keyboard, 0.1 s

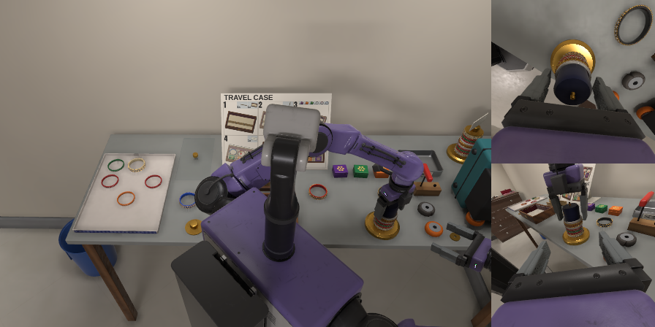R 576 981 641, -69 21 69, 71 0 71, 94. L 451 1004 765, 0 100 1, 90 0 43, 81. Base. Camera 1858, -2 71 70, 100 2 0

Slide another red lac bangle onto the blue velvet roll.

L> r14
